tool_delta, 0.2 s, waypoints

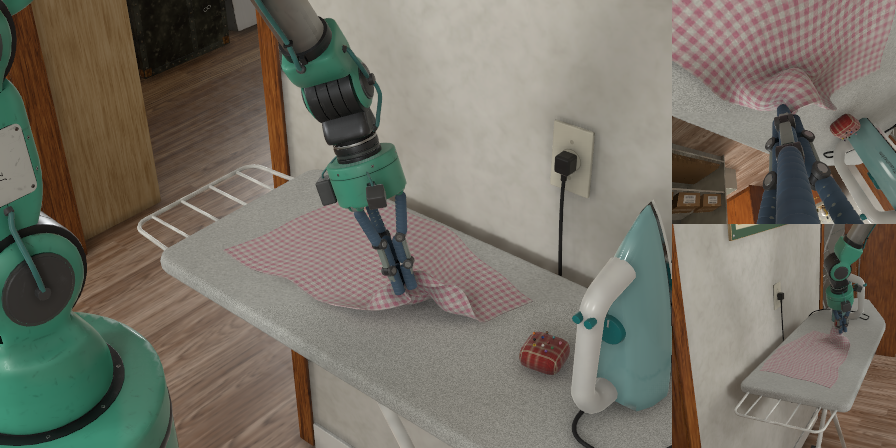R 45 894 1208, 26 93 -26, 64 4 77, 6. Camera 1845, -3 55 84, 100 6 0

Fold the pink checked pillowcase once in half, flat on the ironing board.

R560574473501449509494
